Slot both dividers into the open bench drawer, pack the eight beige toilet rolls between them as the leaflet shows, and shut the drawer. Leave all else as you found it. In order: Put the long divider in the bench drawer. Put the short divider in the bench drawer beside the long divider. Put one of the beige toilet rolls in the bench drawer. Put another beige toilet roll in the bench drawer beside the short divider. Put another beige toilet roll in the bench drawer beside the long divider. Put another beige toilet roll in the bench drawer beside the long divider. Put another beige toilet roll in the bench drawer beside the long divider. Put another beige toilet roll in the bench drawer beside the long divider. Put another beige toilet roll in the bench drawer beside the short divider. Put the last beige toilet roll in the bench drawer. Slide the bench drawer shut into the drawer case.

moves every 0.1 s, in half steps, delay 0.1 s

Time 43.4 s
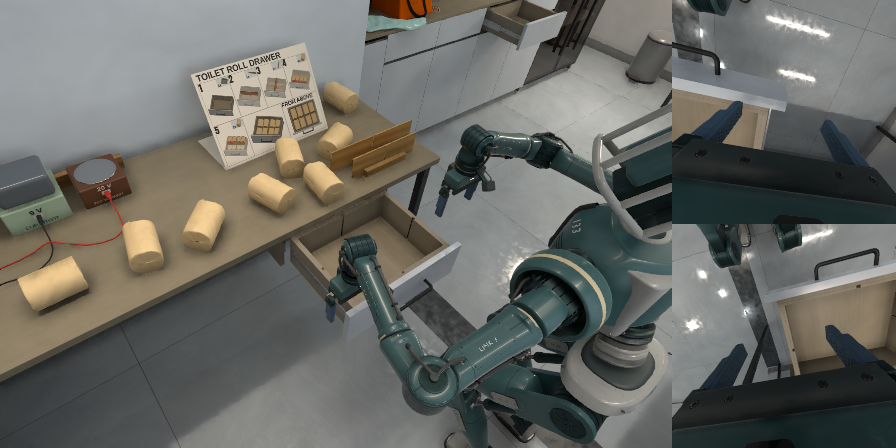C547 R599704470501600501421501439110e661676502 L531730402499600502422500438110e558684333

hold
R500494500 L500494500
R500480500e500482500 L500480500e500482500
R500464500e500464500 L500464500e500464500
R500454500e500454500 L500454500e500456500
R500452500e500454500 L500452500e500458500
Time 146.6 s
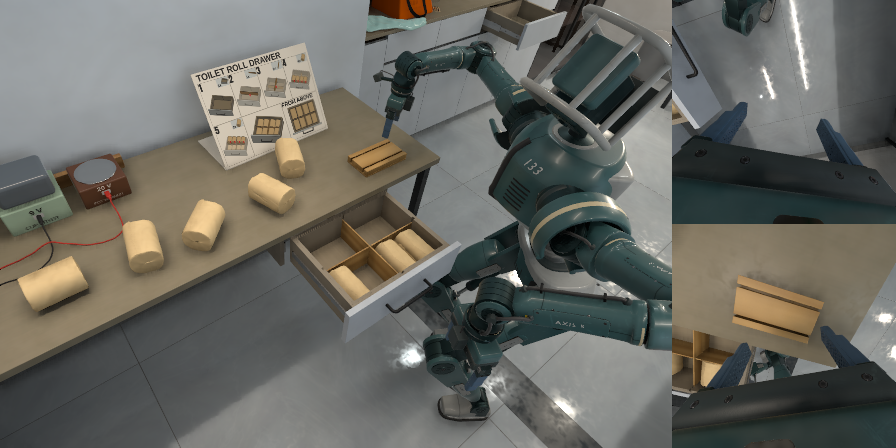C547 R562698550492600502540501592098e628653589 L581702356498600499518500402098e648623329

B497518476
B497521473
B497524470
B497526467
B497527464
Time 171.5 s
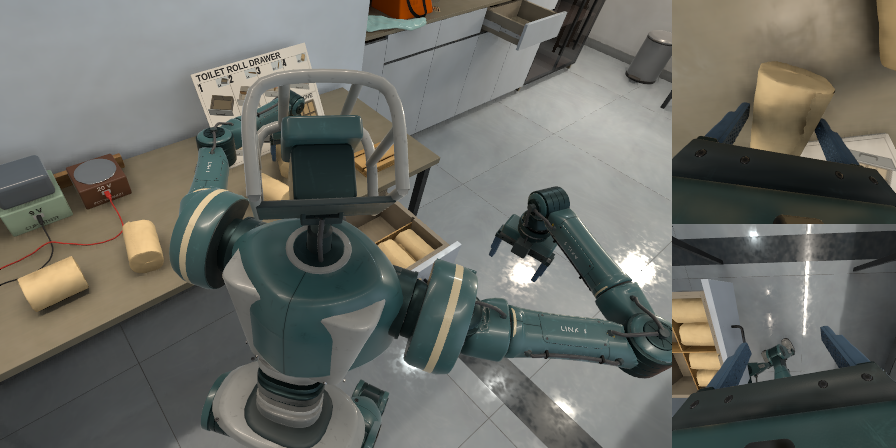C547 R623698414505600507576501434098e640652338 L483721534495599515404500472091e444662463

hold
L500500500500500500497
hold
L500500500500500500497
hold
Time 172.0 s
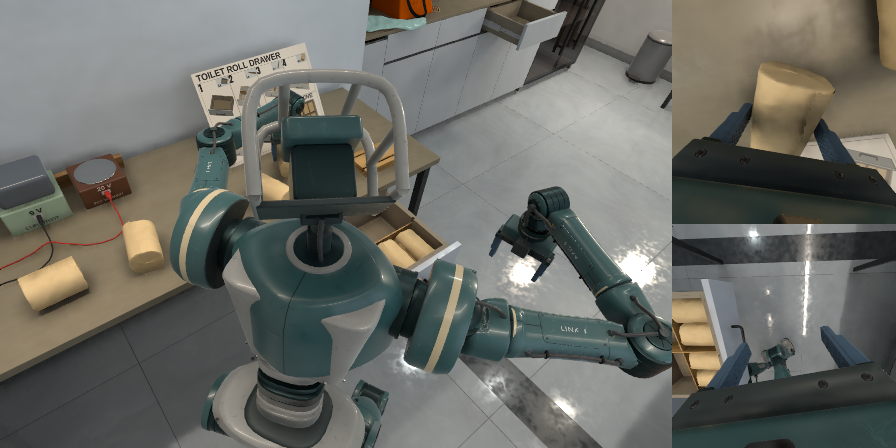C547 R623698414505600507576501434098e640652338 L483721534495599515404500472082e444662463

L500500500500500500497
hold
L500500500500500500497
hold
L500500500500500500497
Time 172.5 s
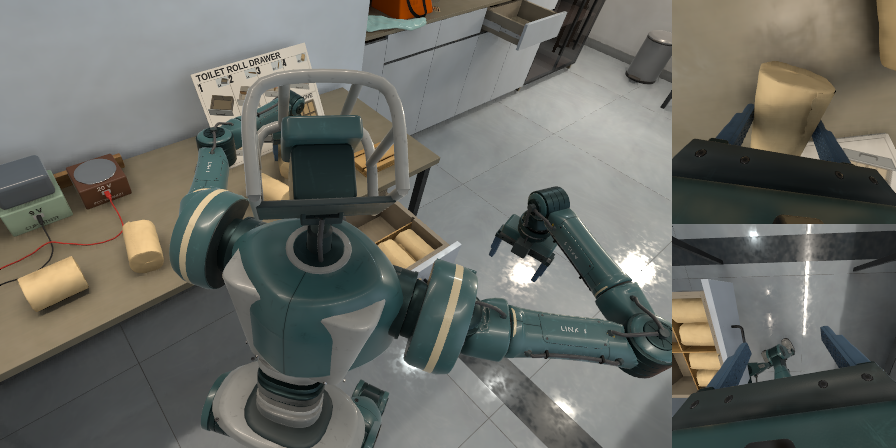C547 R623698414505600507576501434098e640652338 L483721534495599515404500472077e444662463

hold
L500500500500500500497
hold
L500500500500500500497
hold
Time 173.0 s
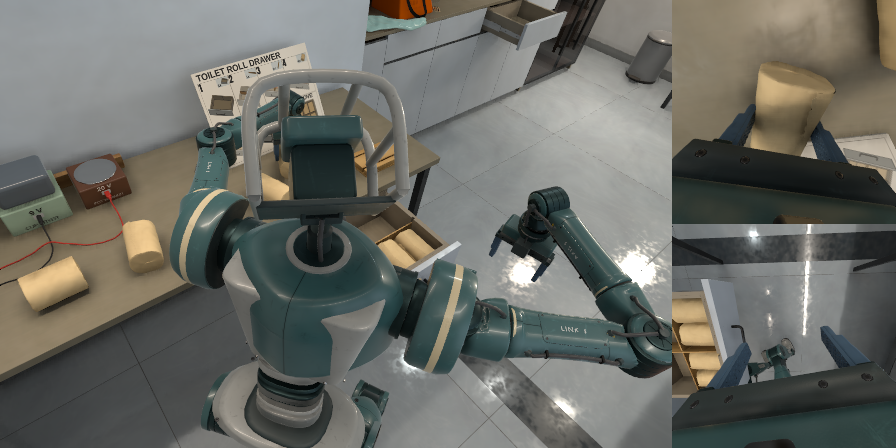C547 R623698414505600507576501434098e640652338 L483721534496599515404500472072e444662463

L500500500500500500497
hold
hold
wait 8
L502494499
L502486499
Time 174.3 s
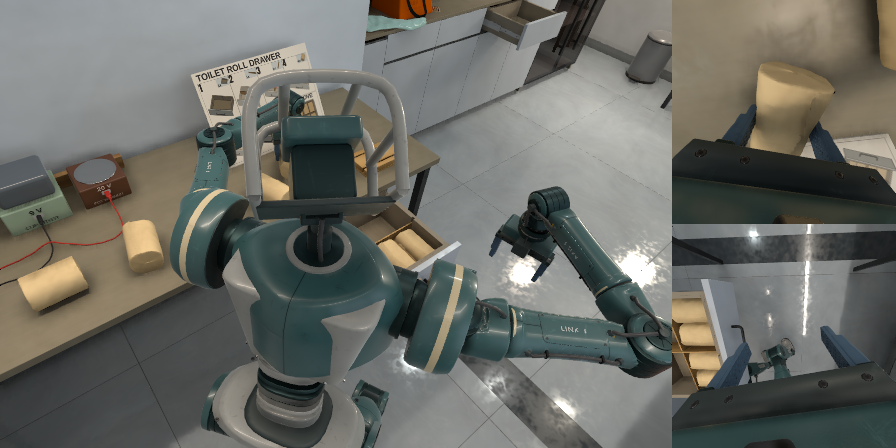C547 R623698414505600507576501434098e640652338 L483721534495599515404500472068e444662463

L502478496
L506474494
L518472488501498497500
L534472479501496497500
L547472473501492497500
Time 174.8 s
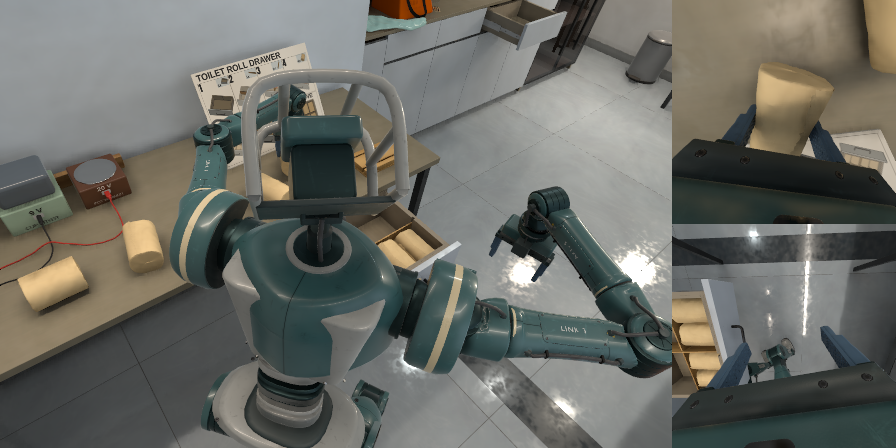C547 R623698414505600507576501434098e640652338 L486715532496599515404501471068e443659463

L556474469502490496500
L560476467501490494500
L561480466501490494500
L568488464503490493500
L575496461503490493500
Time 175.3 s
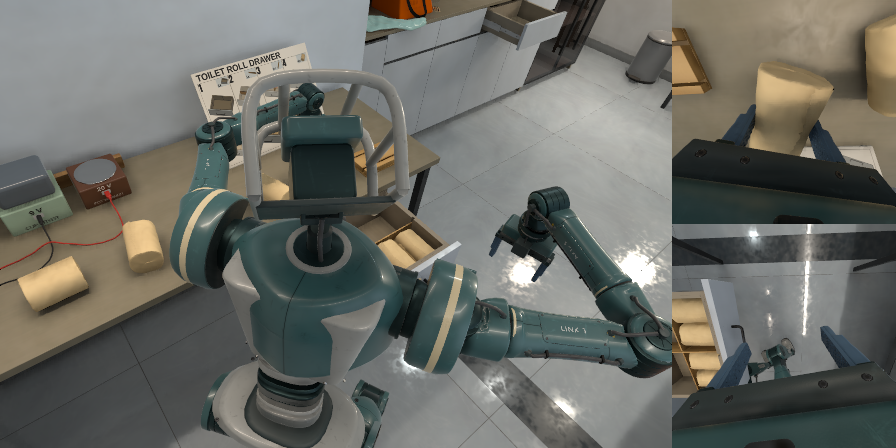C547 R623698414505600507576501434098e640652338 L502708523499599517407505463068e446658463

L581502460503488493500
L586504459504486492500
L584504460504488492500
L581506460504488492500
L583506459504488492500
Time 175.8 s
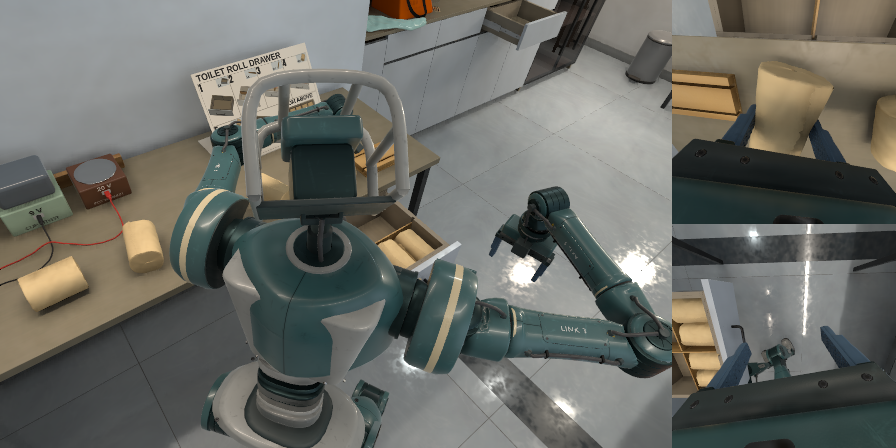C547 R623698414505600507576501434098e640652338 L525709512504598521413513453068e456661464

L585506457504488492500
L584506460504488492500e553486496
L584506460504488492500
L581506463504488492500
L575514464503488493500
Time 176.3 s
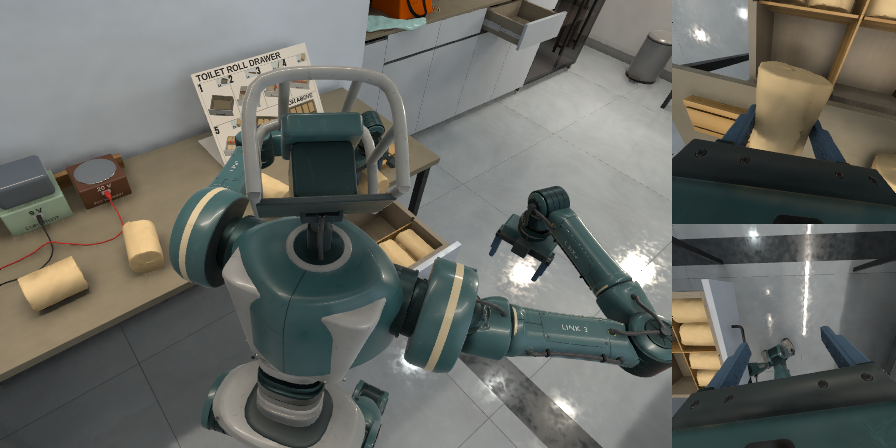C547 R623698414505600507576501434098e640651338 L548711501508596525420521443068e472661462

L557522474
L541532482501498497500
L528540491
L520542494
L511538498e511512495
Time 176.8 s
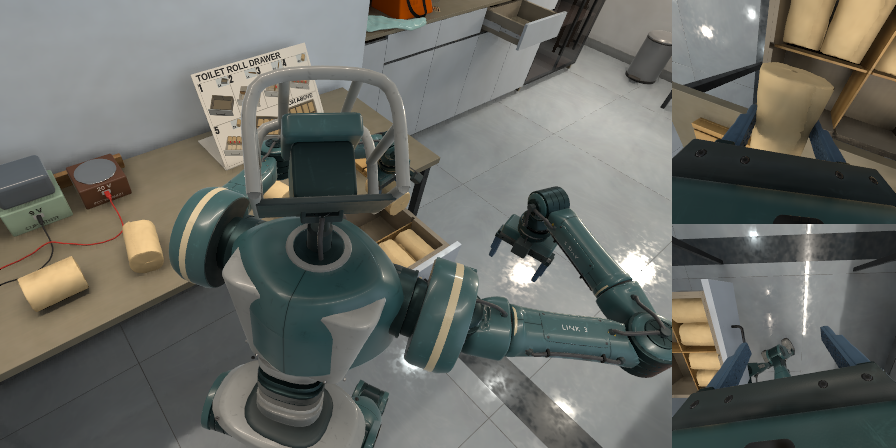C547 R623698414505600507576501434098e640651338 L560718496509596526424524440068e481665458

L502534499
L498524501
L498518501
hold
L500502500
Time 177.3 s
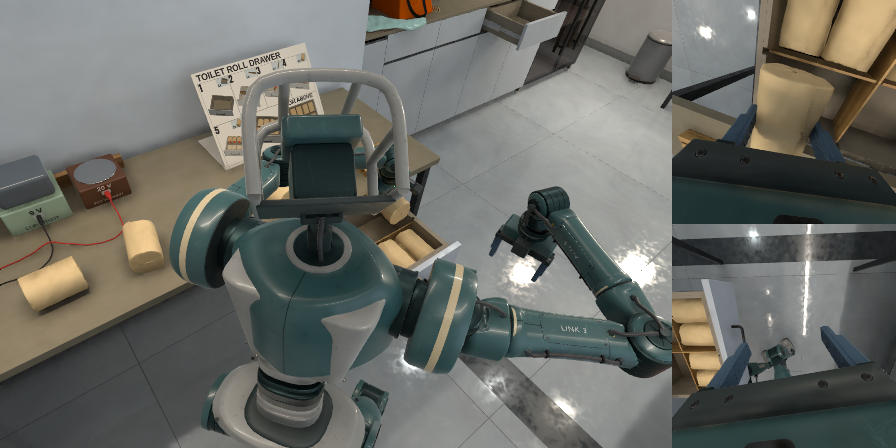C547 R623698414505600507576501434098e640652338 L561726496509596527424524440068e482668457

hold
hold
L500504500
L500512500
L501522502
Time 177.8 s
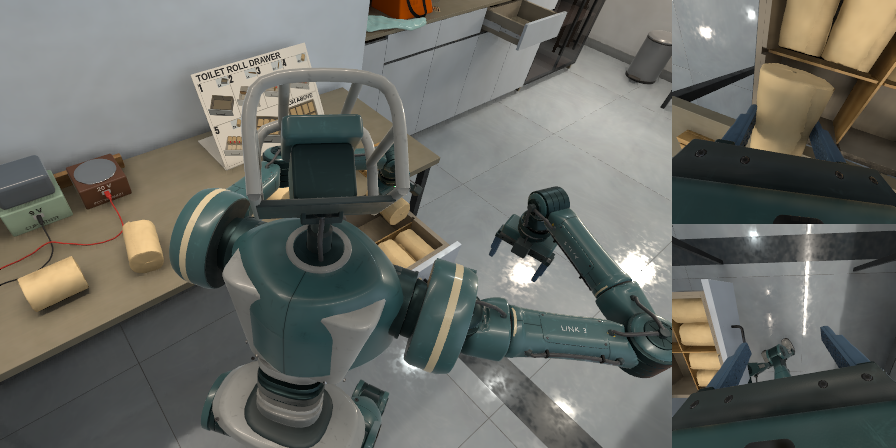C547 R623698414505600507576501434098e640652338 L561727496509596527424524440068e482669457

L502530503
L501534502
L501534502
L501536502
L503538501
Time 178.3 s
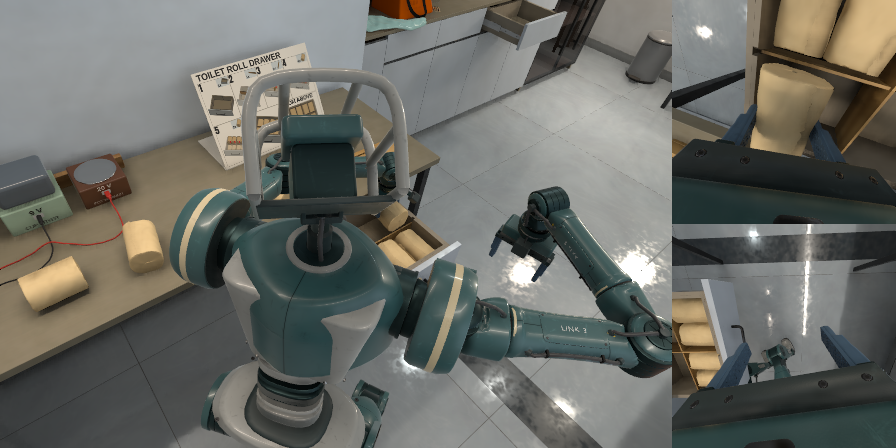C547 R623698414505600507576501434098e640652338 L562736496509596527424524440068e484674455

L503540501
L503540501
L501536502
L499532503
L501526502
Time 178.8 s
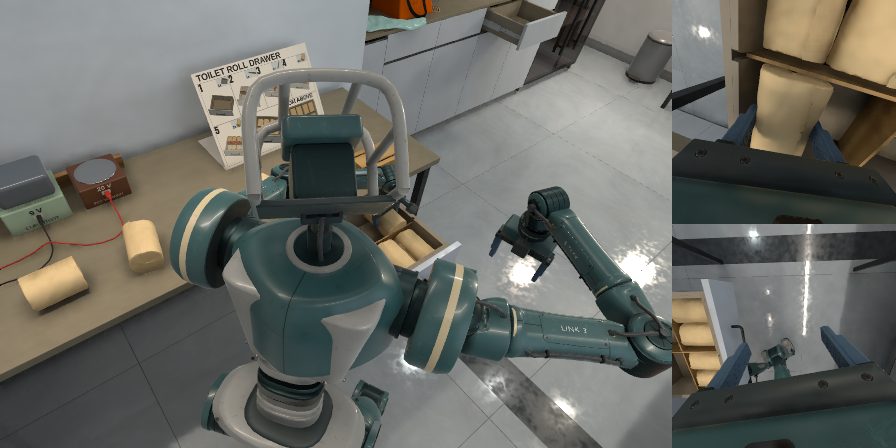C547 R623698414505600507576501434098e640652338 L562746497509596527424524440068e487678452

L502522499
L500518500
L501518502
L501514502
L503510501500498500510
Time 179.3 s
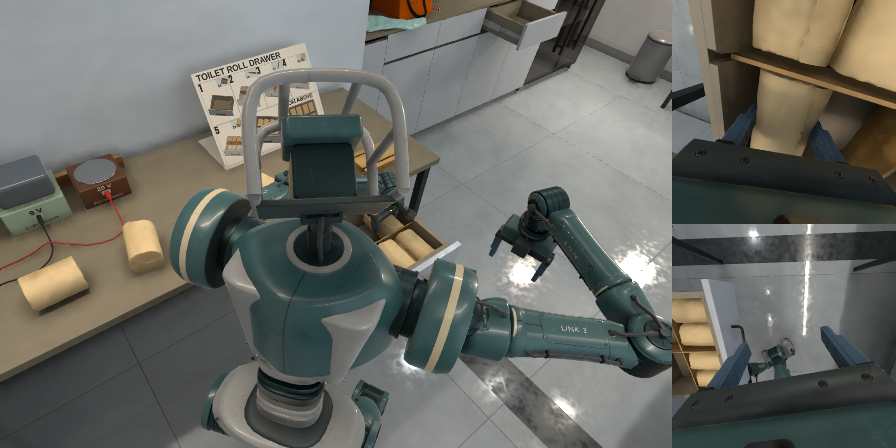C547 R623698414505600507576501434098e640652338 L562753497509596526424524440068e490681450

hold
hold
hold
hold
hold
